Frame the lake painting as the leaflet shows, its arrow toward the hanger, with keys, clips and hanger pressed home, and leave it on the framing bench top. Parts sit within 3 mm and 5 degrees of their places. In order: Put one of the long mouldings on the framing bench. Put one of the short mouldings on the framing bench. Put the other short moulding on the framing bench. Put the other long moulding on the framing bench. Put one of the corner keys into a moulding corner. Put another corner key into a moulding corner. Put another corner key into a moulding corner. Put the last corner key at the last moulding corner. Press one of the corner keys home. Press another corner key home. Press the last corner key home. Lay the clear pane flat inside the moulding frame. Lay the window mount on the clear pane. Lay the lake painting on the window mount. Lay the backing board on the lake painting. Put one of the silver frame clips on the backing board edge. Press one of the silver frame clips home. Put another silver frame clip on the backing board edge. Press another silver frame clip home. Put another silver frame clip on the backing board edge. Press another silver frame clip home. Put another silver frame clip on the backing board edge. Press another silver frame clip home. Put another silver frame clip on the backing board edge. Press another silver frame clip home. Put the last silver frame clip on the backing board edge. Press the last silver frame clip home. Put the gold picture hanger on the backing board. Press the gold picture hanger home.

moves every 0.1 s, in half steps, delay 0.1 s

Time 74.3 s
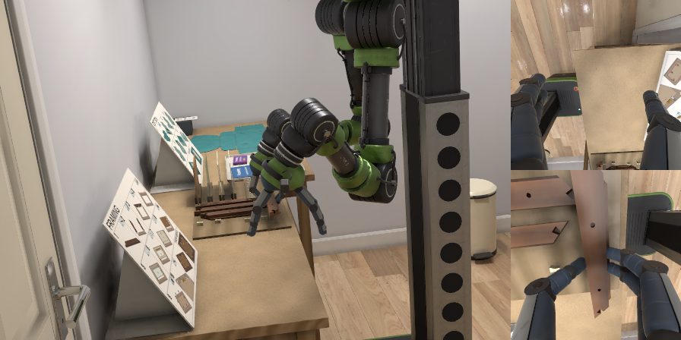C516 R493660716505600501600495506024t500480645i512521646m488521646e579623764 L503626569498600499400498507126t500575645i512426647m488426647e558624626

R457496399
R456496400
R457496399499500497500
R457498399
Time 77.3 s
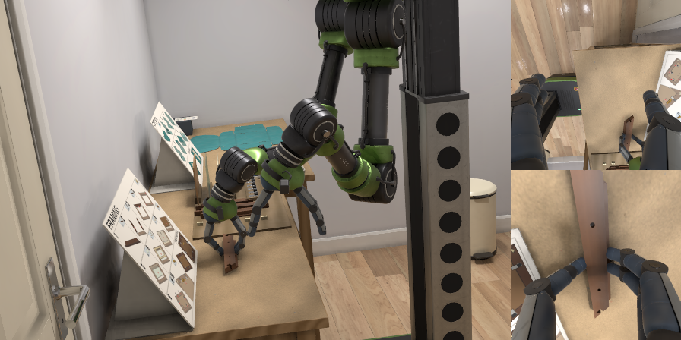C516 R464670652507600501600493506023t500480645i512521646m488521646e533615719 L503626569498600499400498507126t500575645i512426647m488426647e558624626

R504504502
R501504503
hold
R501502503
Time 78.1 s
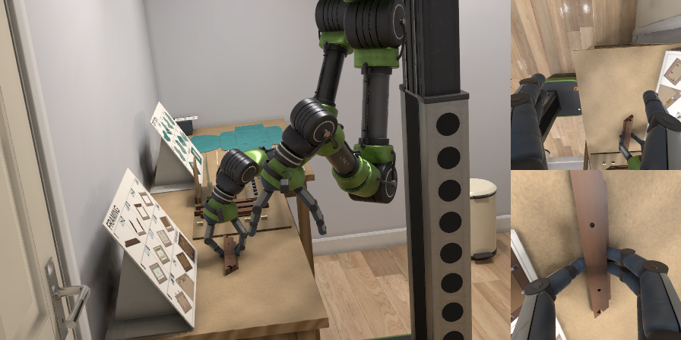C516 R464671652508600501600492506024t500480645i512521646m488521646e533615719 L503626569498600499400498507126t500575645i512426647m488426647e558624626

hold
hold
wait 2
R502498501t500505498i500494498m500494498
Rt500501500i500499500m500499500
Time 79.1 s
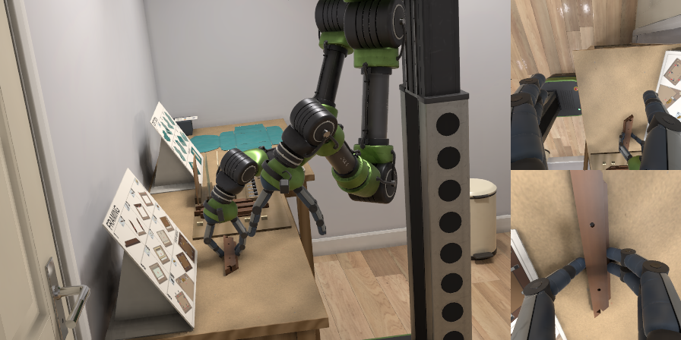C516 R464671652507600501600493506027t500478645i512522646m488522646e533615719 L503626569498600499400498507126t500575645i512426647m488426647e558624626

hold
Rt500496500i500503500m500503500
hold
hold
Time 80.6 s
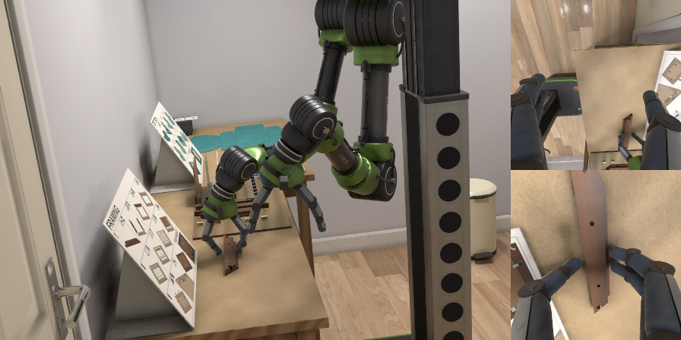C516 R464668652507600501600493506039t500472645i512528646m488528646e533614719 L503624569498600499400498507126t500575645i512426647m488426647e558623626

R501434503e498442499 L504432502e496442494
R501436503e499442497 L503436503e498442495
R501440503e499444497 L501440503e499444497
R501442503e499444497 L501442503e499444497
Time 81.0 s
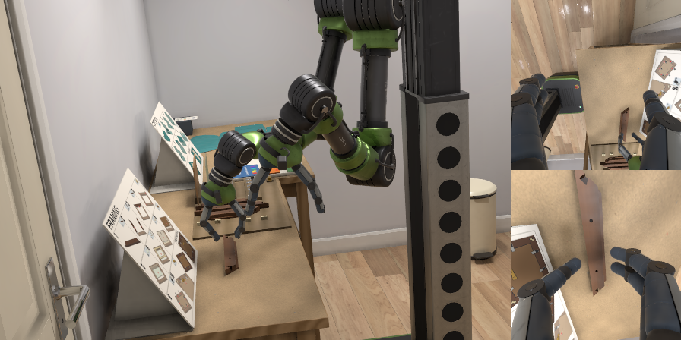C516 R464657652507600501600493506039t500472645i512528646m488528646e533605719 L503613569498600499400498507126t500575645i512426647m488426647e557613626

R502444501e499444497 L501442503e498444499
R502448501e499444497 L501448503e501446503
R502460501e501448498 L503460503e504450506
hold
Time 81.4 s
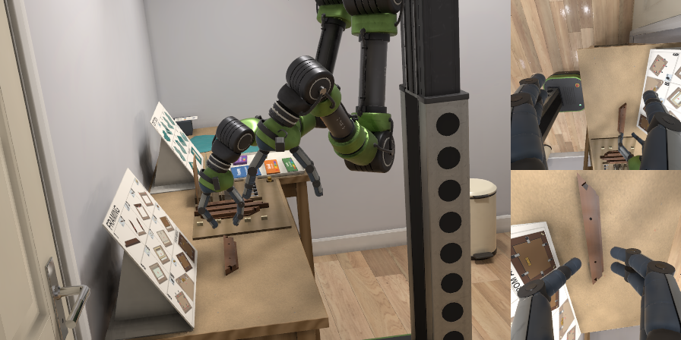C516 R464648652507600501600493506039t500472645i512528646m488528646e533596719 L503604569498600499400498507126t500575645i512426647m488426647e557604626

hold
L502498501
hold
hold
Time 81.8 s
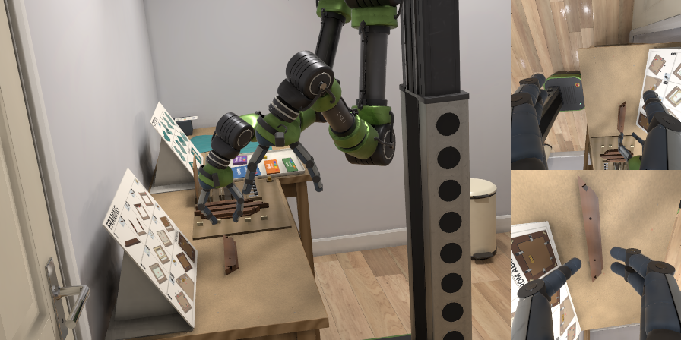C516 R464647652507600501600493506039t500472645i512528646m488528646e533591719 L503603569498600499400498507126t500575645i512426647m488426647e558600627

hold
R503498514499508502500t500501500i500499500m500499500
R503498528499516502500t500502500i500498500
R502500546499528502500t500506499i500495499m500495499
R501502559500536500500t500501500i500499500m500499500
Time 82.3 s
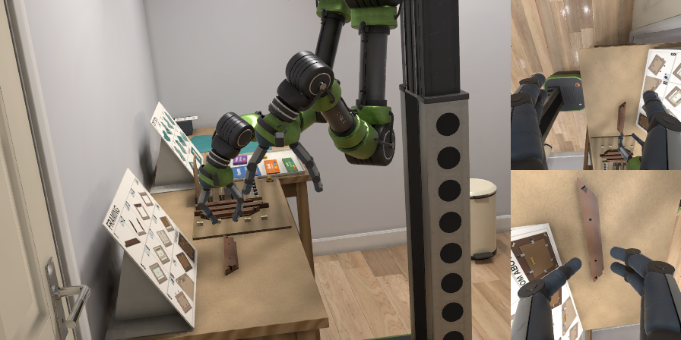C516 R464647654507600501600493503038t500472645i512527646m488527646e533592720 L503603569498600499400498507126t500575645i512426647m488426647e558600626

R500502565502542501500t500506499i500495499m500495499
R501502568502544501500t500498501i500501501m500501501
R501500568501544503500
R501500568501544503500
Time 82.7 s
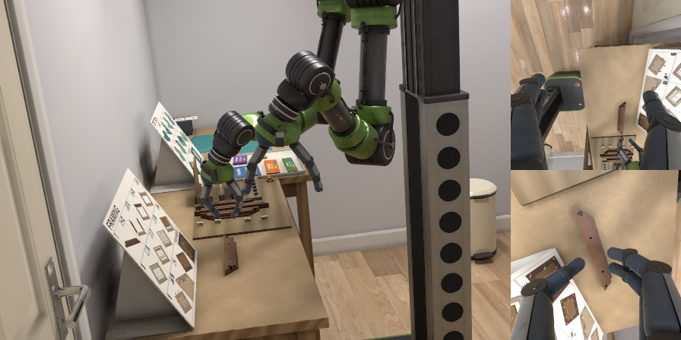C516 R464647663507600499598494481030t500477645i512523646m488524646e535594724 L503603569498600499400498507126t500575645i512426647m488426647e558600626

R501502568501544503500
R501502568500542500500t500499500i500501500
R500504570500542500500
R499504569500544500500
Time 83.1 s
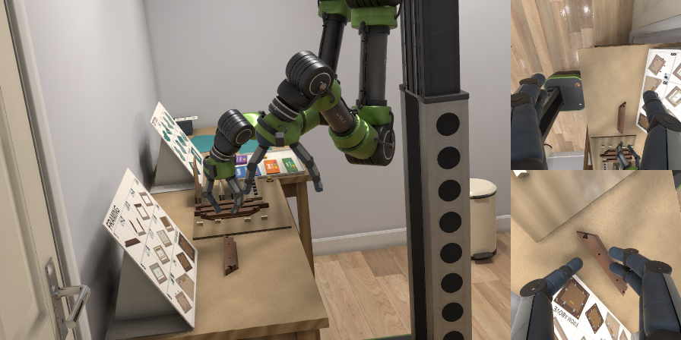C516 R464648674505600498590495458035t500473645i512525647m488525647e538596729 L503603569498600499400498507126t500575645i512426647m488426647e558600626

R500506570502544501500
R499506569502544501500
R500508572502544501500
R500510572500544500500
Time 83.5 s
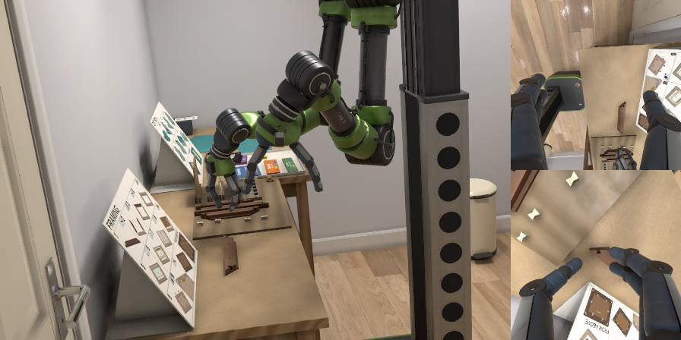C516 R463649685504600497577495437036t500473645i512526647m488525647e539598733 L503603569498600499400498507126t500575645i512426647m488426647e558600626

R499512574500544500500
R498514575500544500500
R497516577502544501500
R495516576502542501500
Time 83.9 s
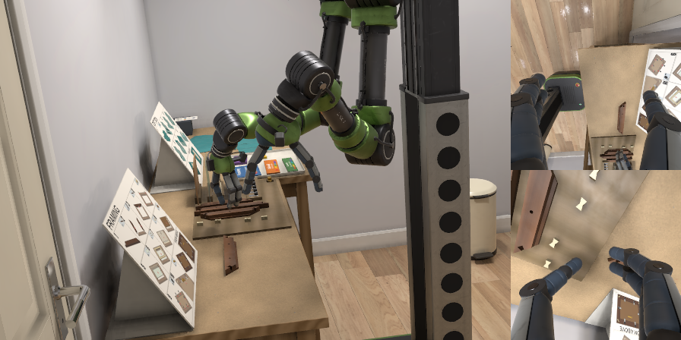C516 R463651696503600496559495419036t500473645i512526647m488525647e541599737 L503603569498600499400498507126t500575645i512426647m488426647e558600626

R497518577502542501500
R496520579500544500500
R496522579500544500500
R497522577500544500500
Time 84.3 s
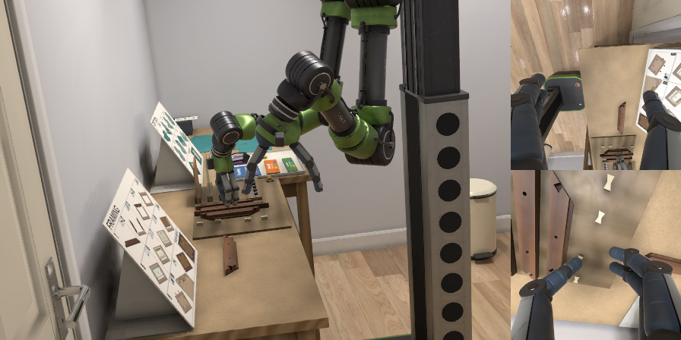C516 R462654709502600496538495408036t500473645i512526647m488525647e542600741 L503603569498600499400498507126t500575645i512426647m488426647e558600626

R498520571500540500500
R499516563500534500500
R499512548500526500500
R500508535502518501500
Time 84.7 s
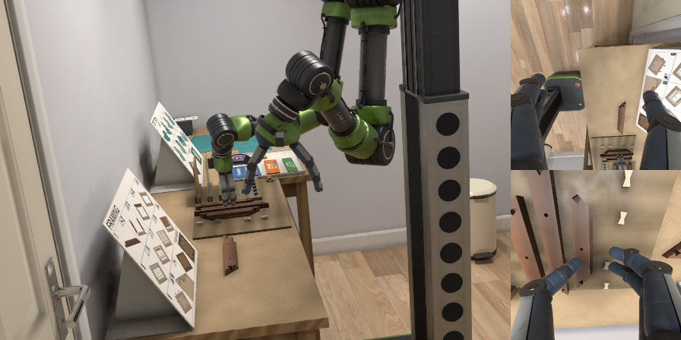C516 R461658722501600495513495401036t500473645i512526647m488525647e542600744 L503603569498600499400498507126t500575645i512426647m488426647e558600626

R502504520
R502502512502506501500
R502500505500502500500
hold
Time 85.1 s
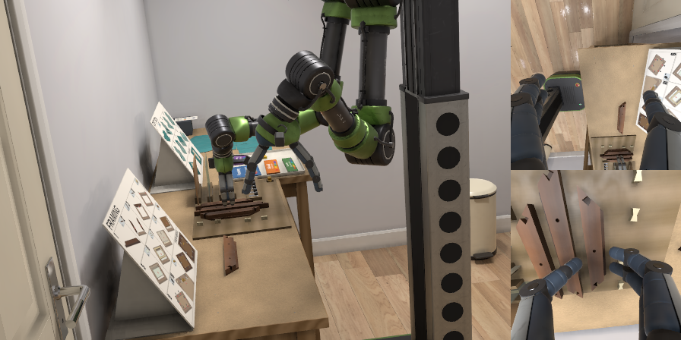C516 R461659725500600495507495400036t500473645i512526647m488525647e542600745 L503603569498600499400498507126t500575645i512426647m488426647e558600626

hold
hold
R502502501
R502506501
R503510499
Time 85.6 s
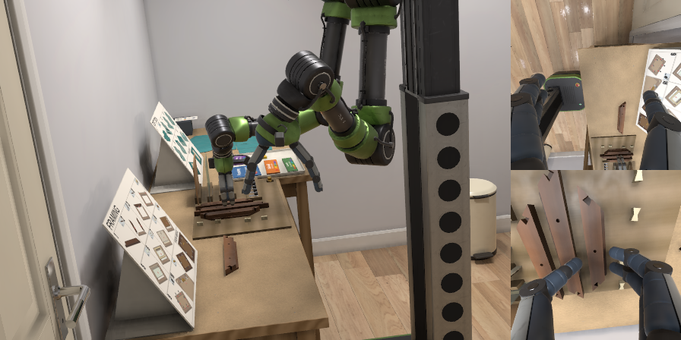C516 R461659725500600495507495400036t500473645i512526647m488526647e542600745 L503603569498600499400498507126t500575645i512426647m488426647e558600626

R501512498
R501514498
R501514498
R503514499
